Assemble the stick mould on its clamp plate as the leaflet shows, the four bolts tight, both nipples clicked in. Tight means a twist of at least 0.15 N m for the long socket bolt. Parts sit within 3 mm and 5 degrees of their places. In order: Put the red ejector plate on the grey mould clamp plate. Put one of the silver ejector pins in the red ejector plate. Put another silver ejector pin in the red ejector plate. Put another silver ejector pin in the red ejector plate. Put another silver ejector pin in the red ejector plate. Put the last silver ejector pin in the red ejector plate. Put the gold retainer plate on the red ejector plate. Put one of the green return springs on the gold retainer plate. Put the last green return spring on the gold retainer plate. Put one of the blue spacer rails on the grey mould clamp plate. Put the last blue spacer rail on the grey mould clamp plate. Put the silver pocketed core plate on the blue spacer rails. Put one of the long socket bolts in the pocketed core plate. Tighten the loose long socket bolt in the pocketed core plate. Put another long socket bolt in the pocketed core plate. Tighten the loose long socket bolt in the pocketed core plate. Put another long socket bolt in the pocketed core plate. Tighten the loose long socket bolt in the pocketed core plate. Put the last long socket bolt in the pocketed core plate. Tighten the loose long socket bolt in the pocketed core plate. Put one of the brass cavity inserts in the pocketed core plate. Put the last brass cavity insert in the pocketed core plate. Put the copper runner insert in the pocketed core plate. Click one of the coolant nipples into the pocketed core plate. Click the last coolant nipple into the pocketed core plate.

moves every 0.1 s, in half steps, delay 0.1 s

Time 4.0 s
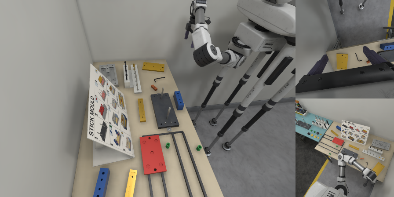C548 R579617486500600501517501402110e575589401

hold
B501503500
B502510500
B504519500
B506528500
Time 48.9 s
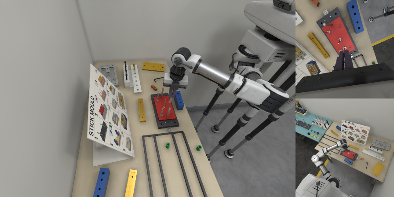C548 R543642376499600500599501490005e625597338

R520568472
R507562489
R501544498
R498526499
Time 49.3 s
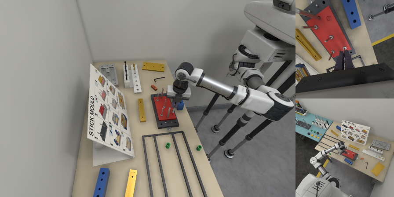C548 R546654372500600500599500490005e629603336

R498512499
R499506502
R500502500
hold
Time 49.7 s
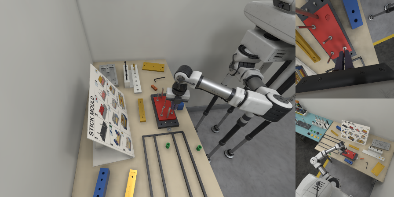C548 R545655372499600500599501490005e628604336

hold
R500506500
R498514501
R498516501
R498514499
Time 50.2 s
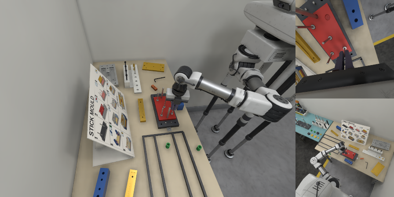C548 R545657372499600500599501490005e628605336

hold
R500504500
hold
hold
hold
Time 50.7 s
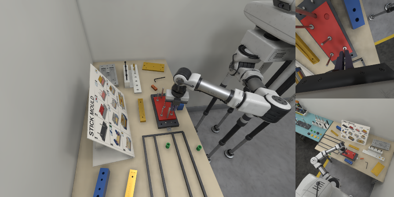C548 R545658372500600499599500490005e628605336

R500500500500500500515
R500500500500500500513
hold
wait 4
R500484500
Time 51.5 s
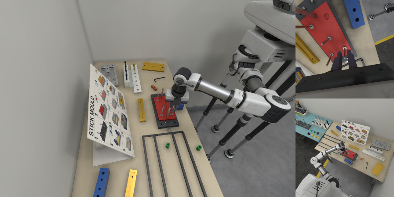C548 R545658372500600500599500490018e628605336

R500468500
R498446506
R492436516500498500508
R471440548500496500500
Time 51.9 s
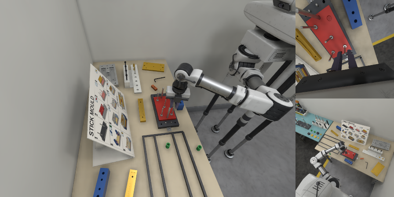C548 R545649373499600500600501490018e627601337

R452456580500494500500
R434474609500492500500
R428486622500490500500
R425496627500490500500
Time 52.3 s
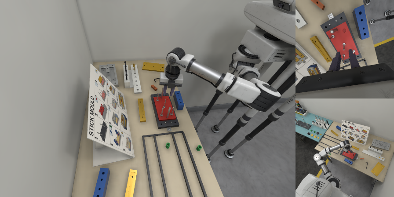C548 R533643393500600499600500496026e609595344

R425500627502492501500
R425500627502492501500
R423502627499490502500
R421502626499490502500
